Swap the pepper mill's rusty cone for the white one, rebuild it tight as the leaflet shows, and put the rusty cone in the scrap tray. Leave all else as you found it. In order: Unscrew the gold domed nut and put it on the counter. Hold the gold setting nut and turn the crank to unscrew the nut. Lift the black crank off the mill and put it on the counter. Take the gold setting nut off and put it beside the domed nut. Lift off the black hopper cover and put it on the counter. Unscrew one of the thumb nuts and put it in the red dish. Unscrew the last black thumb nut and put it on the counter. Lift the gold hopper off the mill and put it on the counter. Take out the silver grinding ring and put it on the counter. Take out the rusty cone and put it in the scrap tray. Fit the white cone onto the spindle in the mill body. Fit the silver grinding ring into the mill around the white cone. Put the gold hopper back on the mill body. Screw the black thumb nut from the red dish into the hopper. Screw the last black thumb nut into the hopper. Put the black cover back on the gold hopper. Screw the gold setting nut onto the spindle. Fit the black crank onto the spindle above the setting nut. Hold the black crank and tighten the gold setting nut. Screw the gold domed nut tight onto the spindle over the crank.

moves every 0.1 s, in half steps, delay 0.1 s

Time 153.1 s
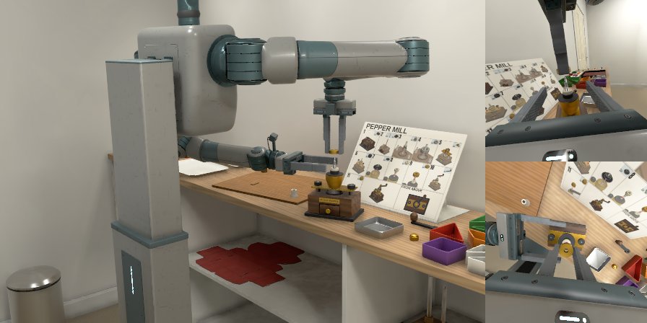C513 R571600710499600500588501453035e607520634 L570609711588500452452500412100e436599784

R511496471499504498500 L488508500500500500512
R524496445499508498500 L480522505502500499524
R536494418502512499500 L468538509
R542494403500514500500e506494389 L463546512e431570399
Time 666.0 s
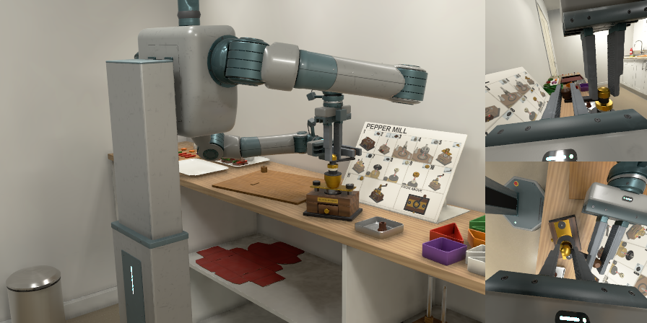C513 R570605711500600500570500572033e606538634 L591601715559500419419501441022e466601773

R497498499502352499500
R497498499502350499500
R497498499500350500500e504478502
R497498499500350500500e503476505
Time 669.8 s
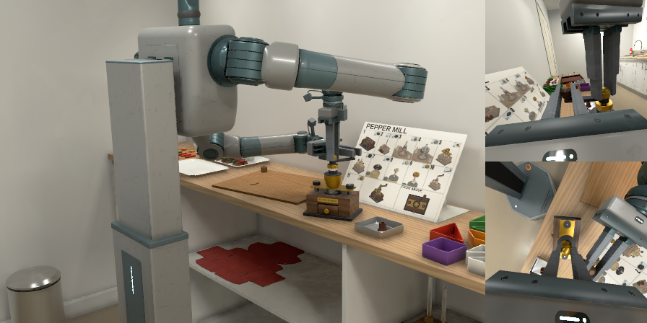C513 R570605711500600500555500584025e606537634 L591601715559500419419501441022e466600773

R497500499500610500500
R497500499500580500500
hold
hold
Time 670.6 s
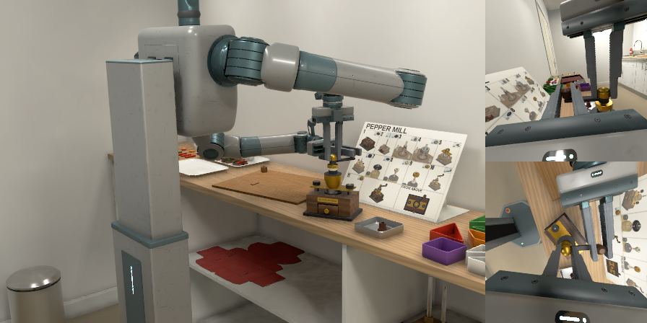C513 R570605711500600500597500525025e605540634 L591601716559500419419501441022e466600773

R497500499500564500500e499504498
R497500499500590500500
R498500501501600502500
R498500501501602502500
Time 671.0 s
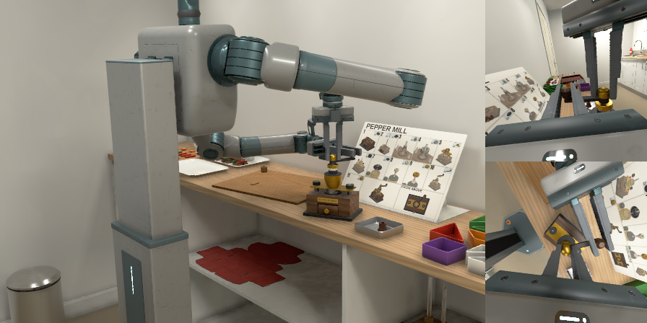C513 R570605711500600500600500500025e605540634 L591601715559500419419501441022e466600772

R498500501501602502500
R497500499500602500500
R497500499500604500500
R497500499502604499500e497516499
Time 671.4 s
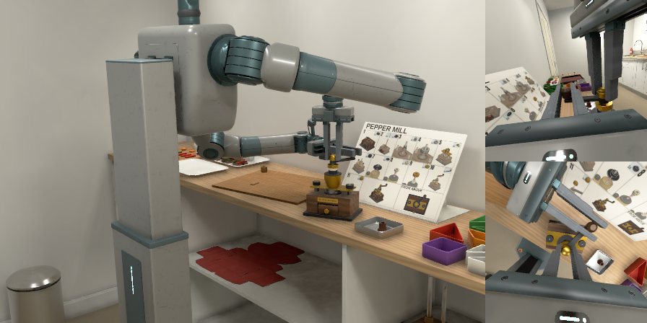C513 R570606711500600500585500447025e604543634 L592601715559500419419501441022e466600772

R498500501503604501500
R498500501503604501500
R498500501501604502500
R498500501501604502500
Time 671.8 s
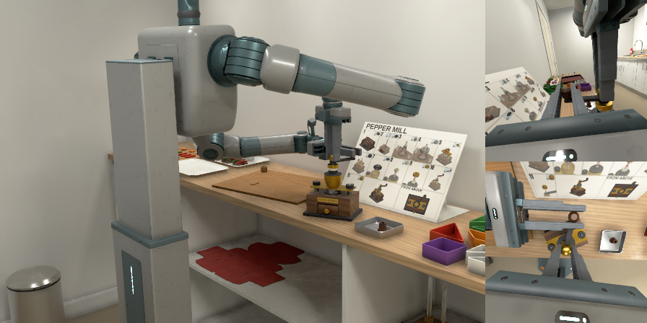C513 R570606711500600500544500410025e604546634 L591601715559500419419501441022e466600773

R497500502502604499500
R498500501502604499500
R498500501502604499500e495518498
R498500501502604499500
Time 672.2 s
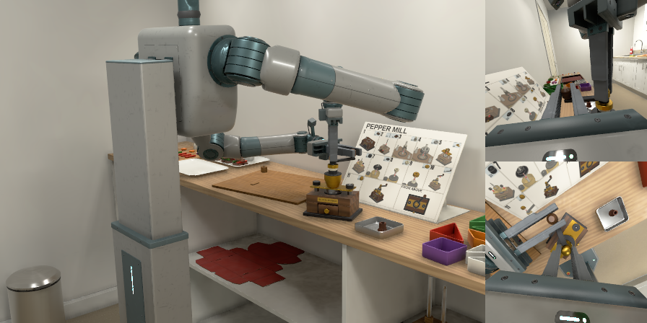C513 R570606711500600499489499401025e603549634 L591601715559500419419501441022e466600773

R498500501503598501500
R498500501502572499500
R498500501502542499500
hold
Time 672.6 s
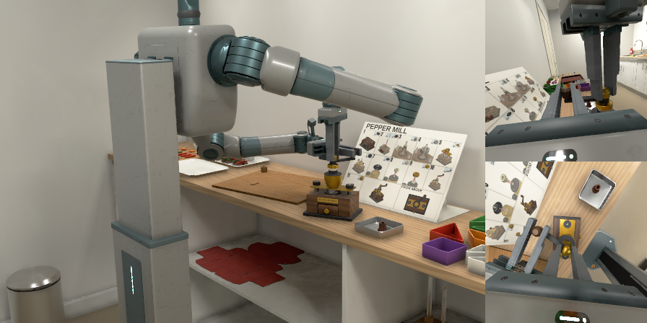C513 R570606711500600499441499419025e602552634 L591601715559500419419501441022e466600773

hold
hold
hold
R498500501503500501514
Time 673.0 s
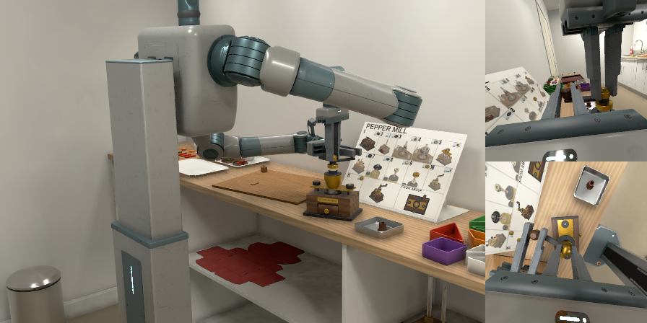C513 R570606711500600499434499424025e602552634 L591601715559500419419501441022e466600773

R498500501503500501507
R497498499502492499500
R497498499500454500500
R497498499500410500500
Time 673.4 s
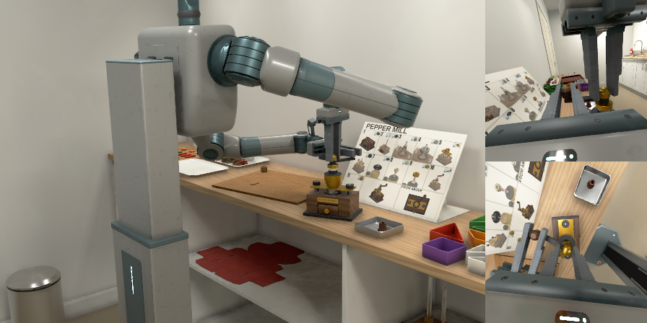C513 R570606711500600500435500424032e602552634 L591601715559500419419501441022e466600773

R497498499500376500500
R497498499500360500500e509470500
R497498499500354500500e510468501
R497496499500352500500
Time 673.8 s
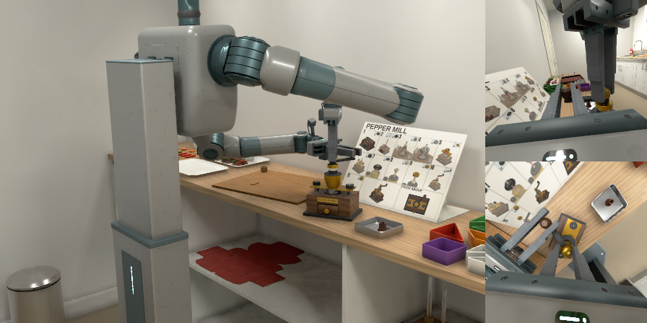C513 R570606711500600500484500401032e603550634 L591601715559500419419501441022e466600773

R497498499500350500500
R497496499500350500500
R497498499500350500500
R497498499500352500500
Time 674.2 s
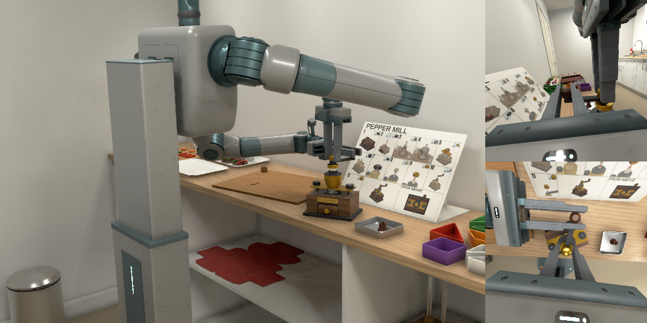C513 R570606711500600500560500420032e604545634 L591601715559500419419501441022e466601773

R497498499500352500500e505474502
R499498498500350500500e505472502
R499498498500350500500e505472502
R499498498502350499500
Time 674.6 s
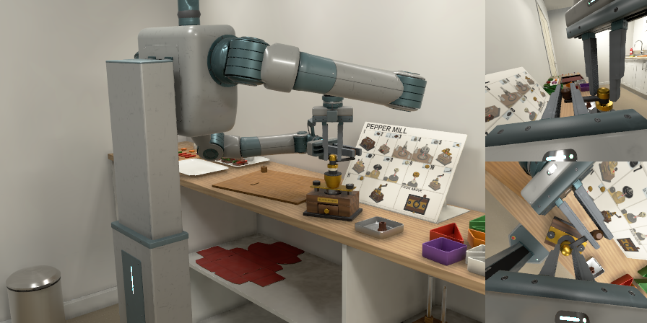C513 R570606711500600500599500488032e605541634 L591601715559500419419501441022e466600773

R499498498502350499500
R498498501502350499500
R498498501500350500500
R497500499500352500500
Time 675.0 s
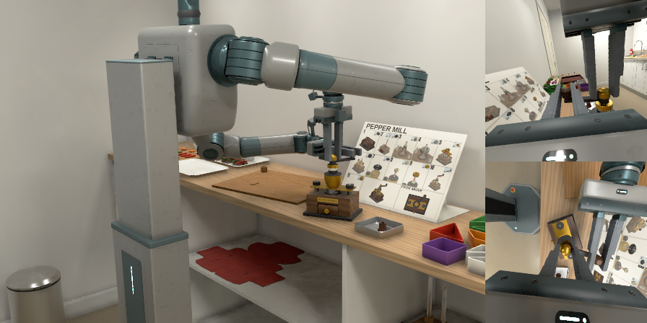C513 R570606711500600501577500564032e606538634 L591601715559500419419501441022e466600772

R497498499500352500500
R497498499500352500500e503476505
R497498499502350499500
R497498499502350499500
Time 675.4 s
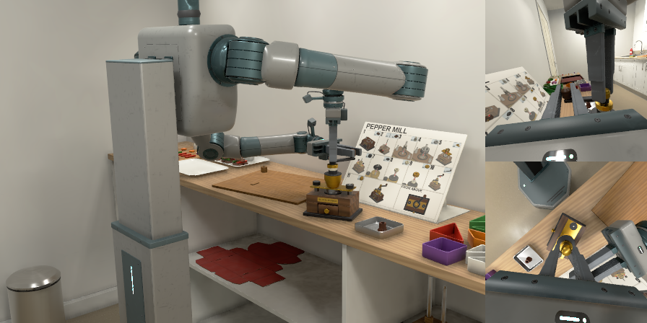C513 R570606711499600500507500600032e606535634 L591601715559500419419501441022e466600772

R497496499502350499500
R499496498500350500500
R497498499500350500500
R497498499500350500500
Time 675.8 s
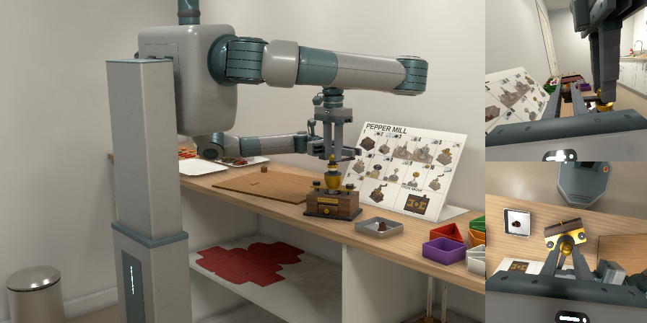C513 R570606711500600500432500574032e606532634 L591601715559500419419501441022e466600772

R497498499500352500500
R497496499500358500500e501480506
R497498499500396500500
hold
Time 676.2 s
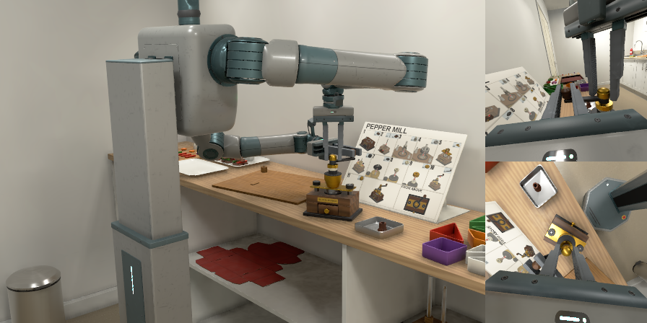C513 R570606711500600500400500502032e607529635 L591601715559500419419501441022e466600772

R497498499500474500500
R499498498500492500478
hold
hold
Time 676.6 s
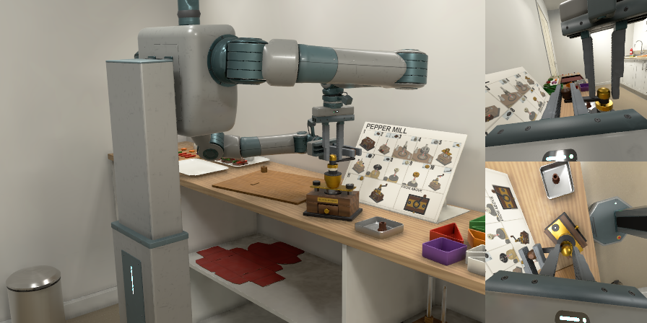C513 R570605711500600500403500476027e607528635 L591601715559500419419501441022e466600772

hold
hold
R497498499
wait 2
R497498499500534500500
R497498499500568500500
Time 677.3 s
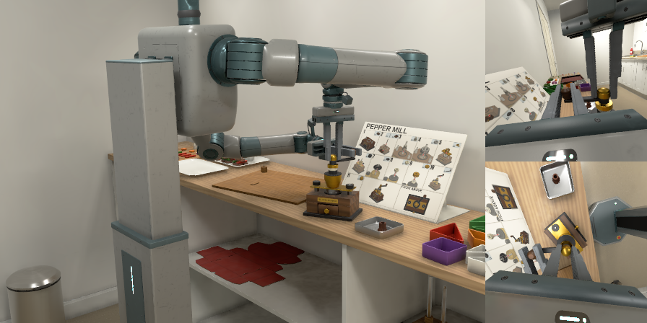C513 R570605711500600500403500476025e607528635 L591601715559500419419501441022e466600772

R499498498500598500500
R497498499500610500500
R497498499500614500500
R497500499500616500500
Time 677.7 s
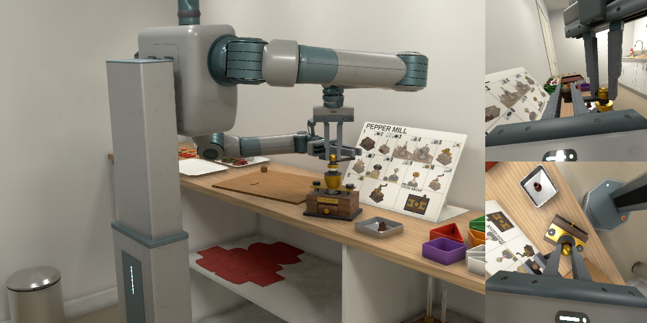C513 R570605711500600500402500518025e607530635 L592601715559500419419501441022e466600772

R497500499500616500500e498512501
R497500499500616500500
R496500500500616500500
R496500500500616500500
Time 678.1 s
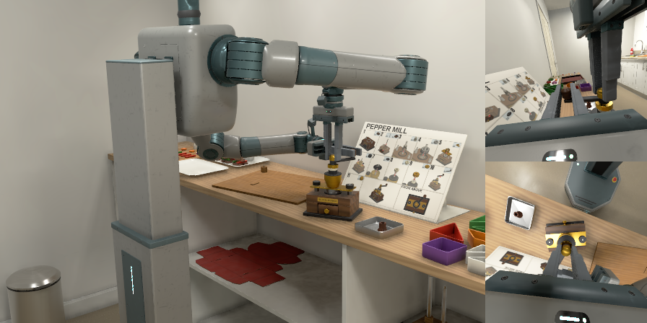C513 R570605711500600500431500573025e606532634 L592601715559500419419501441022e466600772

R497500502500616500500
R498500501501616502500
R498498501503616501500
R498498501502616499500e498514497
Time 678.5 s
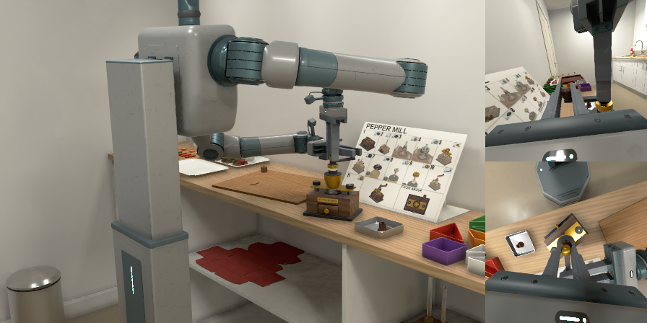C513 R570606711500600499479501598025e606534635 L591601715559500419419501441022e466600772

R498498501502616499500e499512498
R498498501502616499500e499512498
R498498501502616499500
R497498499502616499500
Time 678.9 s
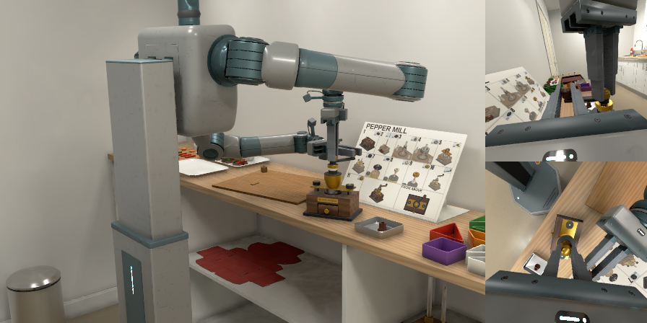C513 R570606711500600499548501588025e606536634 L591601715559500419419501441022e466600773

R497498499502616499500
R497498499502610499500
R497498499500580500500
R497498499500548500500
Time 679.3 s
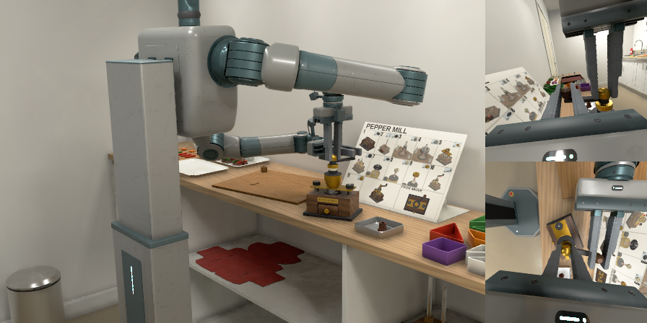C513 R570606711500600500590500544025e605539634 L591601715559500419419501441022e466601773

hold
hold
hold
hold
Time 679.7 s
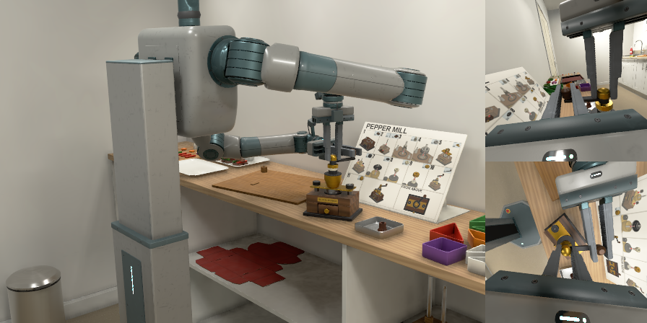C513 R570606711500600500597500524025e605540634 L591601715559500419419501441022e466601773

R496498498500532500500
R496498498500562500500
R496498498500588500500
R496498498500598500500e497510499
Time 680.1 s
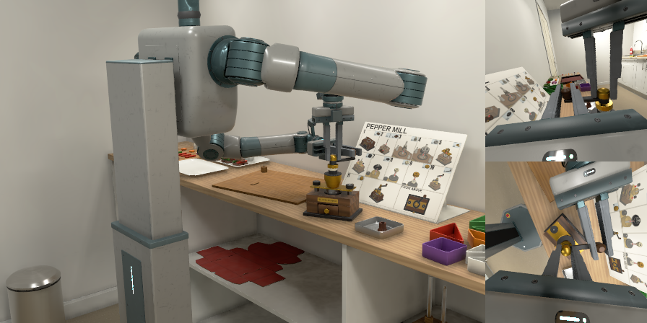C513 R570606711500600500599500512025e605540634 L591601715559500419419501441022e466601773

R497498499501602502500
R497498499501604502500
R497498499501606502500
R497498499501606502500
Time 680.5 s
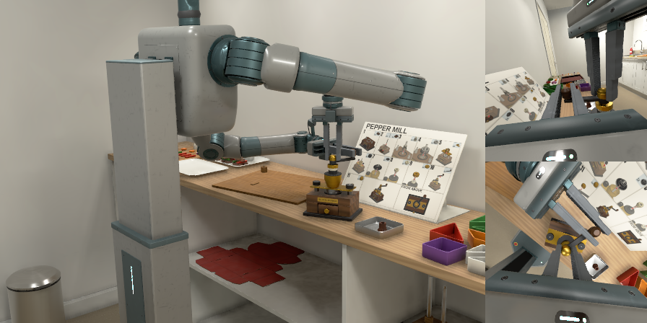C513 R570606711500600500594500467025e605542634 L591601715559500419419501441022e466600773

R497498499500606500500
R497498499500606500500
R497498499500604500500
R497498499500604500500e496516500
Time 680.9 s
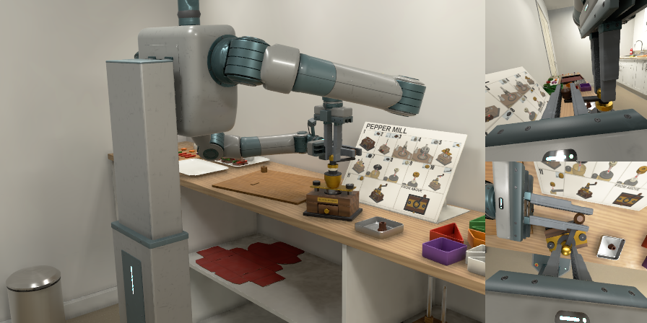C513 R570606711500600500556500417024e604545634 L591601715559500419419501441022e466600773

R499498498500608500500e496514500
R499498498500608500500
R497498499500608500500
R497498499500606500500
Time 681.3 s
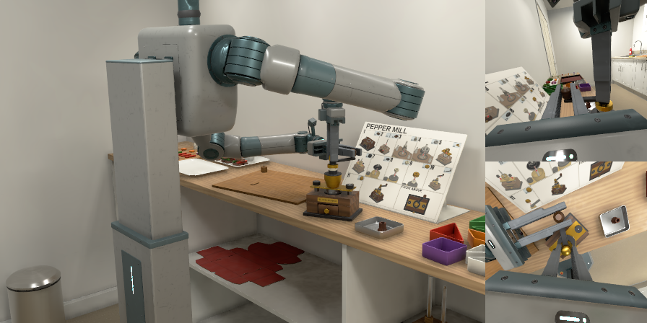C513 R570606711500600500511500401025e603548634 L592601715558500419419500442022e466600772

R497500499500604500500
R497500499502600499500
R497500499500576500500
hold
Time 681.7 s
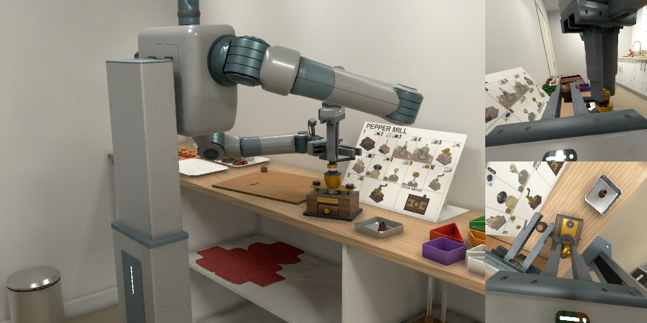C513 R570605711500600500451500413025e602551634 L591601715558500419419500442022e467600772

R496498500500520500500
hold
hold
hold
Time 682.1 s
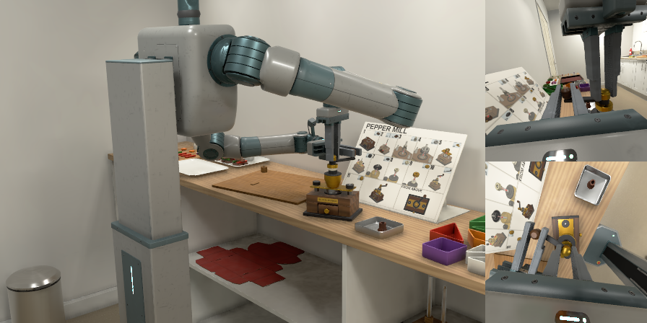C513 R570606711500600500435500424025e602553634 L591601715559500419419500441022e466600772

R497498499500502500515
R497498499500502500507
hold
hold
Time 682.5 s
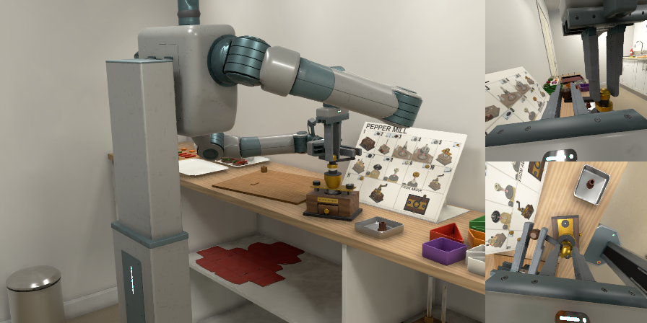C513 R570606711499600500434500425032e602553634 L591601715559500419419500441022e466600772

R500498500502492499500
R500498500502454499500
R497498499502410499500e508476502
R497498499499376498500
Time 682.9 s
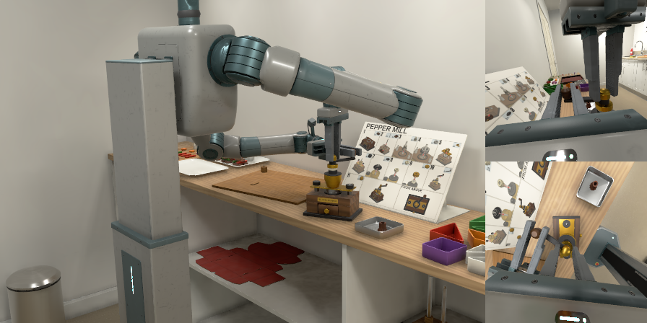C513 R570606711500600500443500418032e602552634 L591601715559500419419500441022e466600772

R497498499499360498500
R497498499500354500500
R497498499500352500500
R499498498500352500500
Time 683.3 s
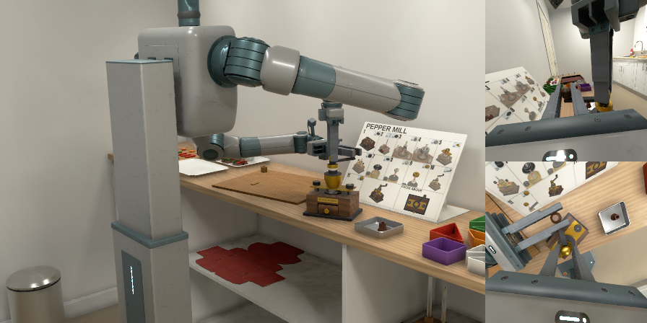C513 R570606711500600500514500401032e603548634 L591601715559500419419500441022e466601773

R499498498500350500500e505470502
R497498499500350500500
R497496499500350500500
R497498499500350500500
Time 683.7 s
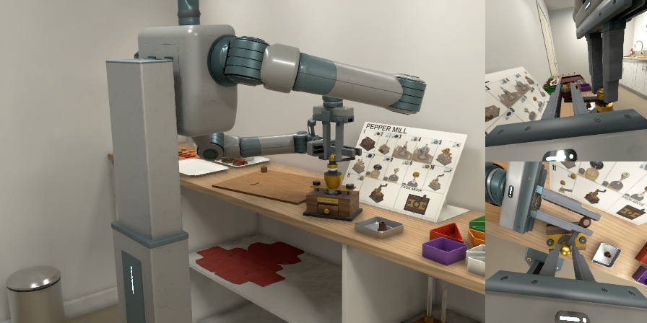C513 R570605711500600500581500442032e604544633 L591601715559500419419500441022e466600772

R497498499500352500500
R497498499500352500500
R497498499502352499500
R497498499502350499500e505476504
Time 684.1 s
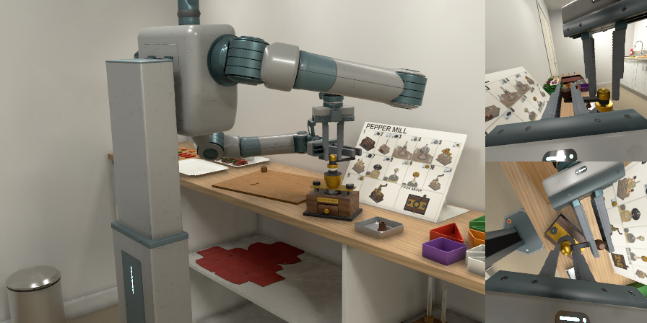C513 R570605711499600500598501518032e605540634 L591601715559500419419500441022e466600772

R497498499502350499500e505474504
R498496501499350498500
R497498499499350498500
R497496499500350500500
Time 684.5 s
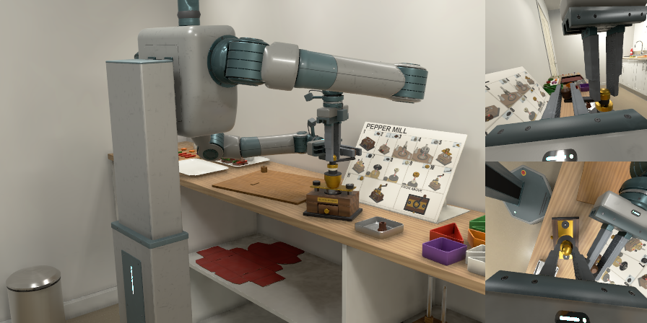C513 R570605711500600500554500584032e606537634 L591601715559500419419500441022e466601773

R497498499500350500500
R499498498500350500500
R499498498500352500500
R499498498500352500500e503480501
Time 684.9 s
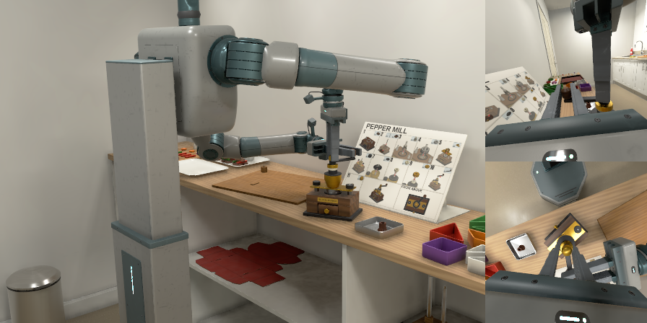C513 R570605711500600500476500597032e606534634 L591601715559500419419500441022e466601773

R497498499500352500500e503478501
R497498499500350500500e502480503
R498500501500350500500e502482503
R498500501500350500500
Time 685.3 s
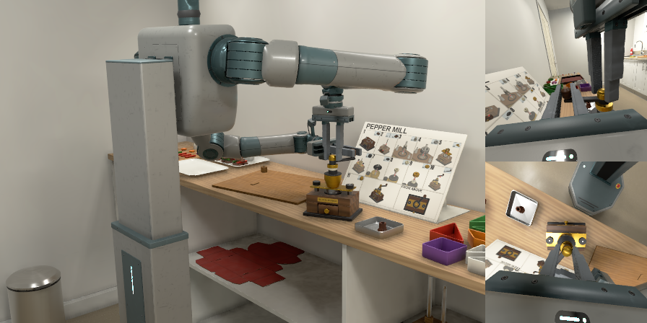C513 R570605711500600500413500550032e606531635 L591601715559500419419500441022e466600772

R498500501500358500500
R498498501500396500500
R497498499500438500500
R497498499
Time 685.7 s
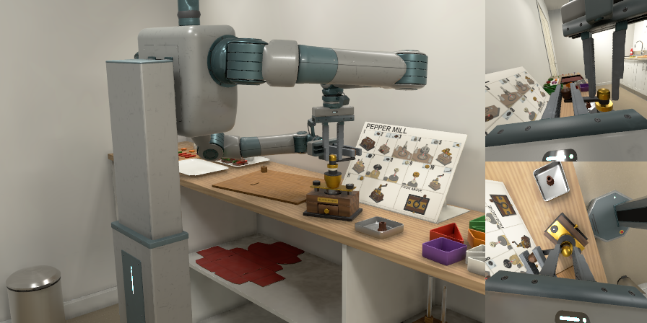C513 R570606711500600500402500483032e607528635 L591601715559500419419500441022e466601773

R497498499500492500478
hold
hold
hold
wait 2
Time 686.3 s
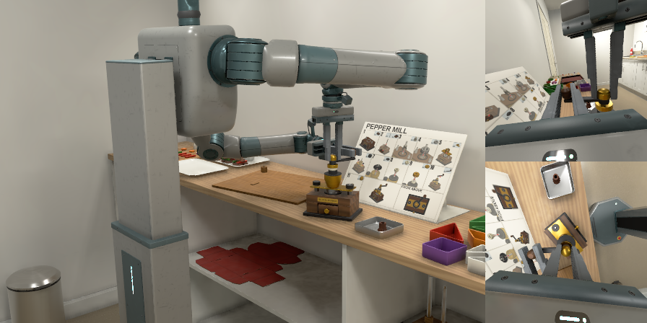C513 R570606711500600500403500476025e607528635 L591601715559500419419500441022e466600773

R497498499500530500500
R497498499500558500500
R498498501500584500500
R498498501500594500500
R498498501500596500500
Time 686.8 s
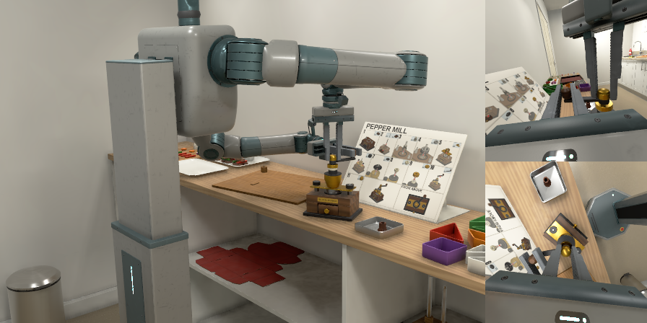C513 R570606711500600500400500492025e607529635 L591601715558500419419500442022e466600773

R499498498502596499500e499506498
R499498498500598500500
R498498497500596500500
R499498498500572500500
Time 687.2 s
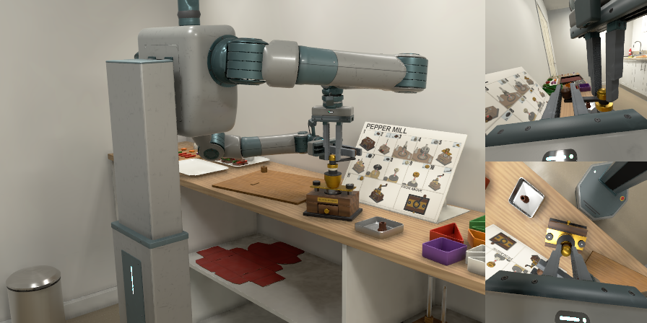C513 R570606711500600500409500541025e606530635 L592601715558500419419500442022e467600773

hold
hold
hold
hold
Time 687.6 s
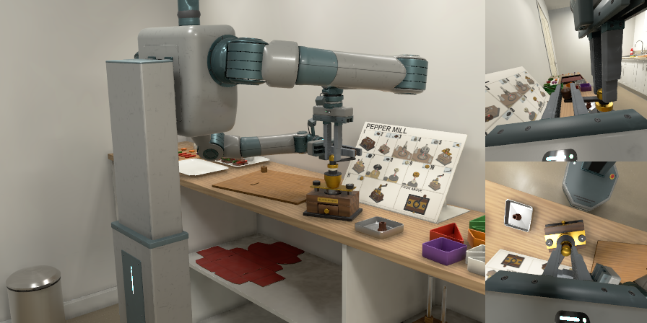C513 R570606711500600500429500571025e606531635 L592601715559500419419500441022e466600773

hold
R499498498500530500500
R499498498500558500500
R499498498500582500500
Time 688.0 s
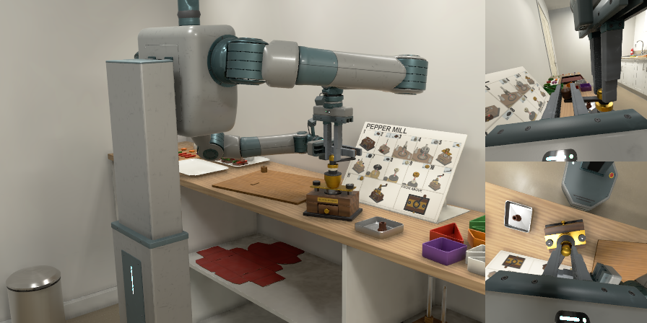C513 R570606711500600500432500574025e606531635 L592601715559500419419500441022e466600773

R499498498500592500500
R498498497500596500500
R498498497500600500500
R498498497500600500500
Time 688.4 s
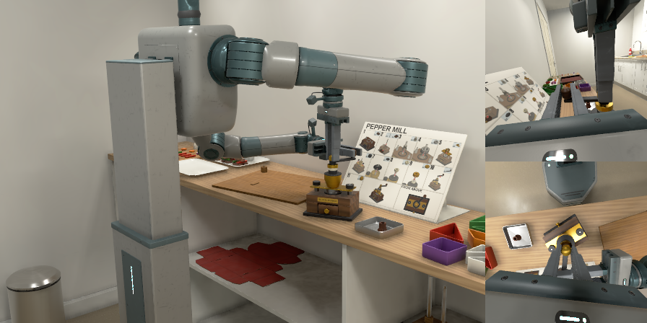C513 R570605711500600500471500596025e606533635 L592601715558500419419500442022e467600772

R498498497500594500500e499508498
R499498498500570500500
hold
hold
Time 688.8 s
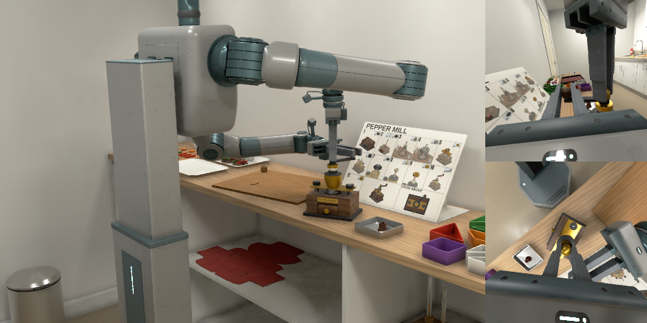C513 R570605711500600500520500598024e606535634 L591601715559500419419501441022e466600773

hold
hold
hold
R496498498500532500500
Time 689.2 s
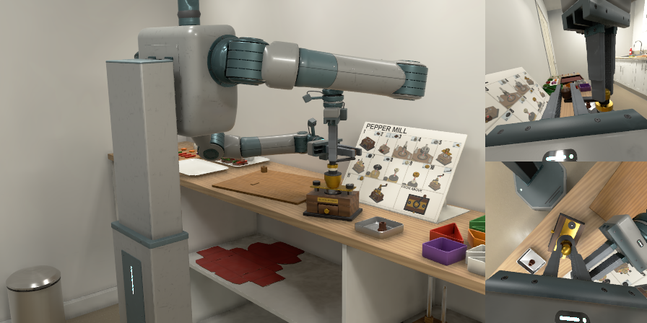C513 R570605711500600500526500596024e606535634 L591601715558500419419501442022e466600772

R496498498500562500500
R496498498500586500500
R497498499500596500500
R497498499500598500500
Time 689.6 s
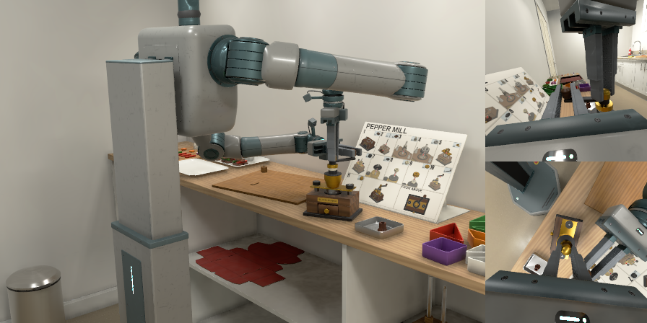C513 R570605711500600500542500591025e606536634 L591601715558500419419501442022e467600772

R497498499500598500500
R496498500500598500500
R496498500500592500500e498510501
R496498500500568500500
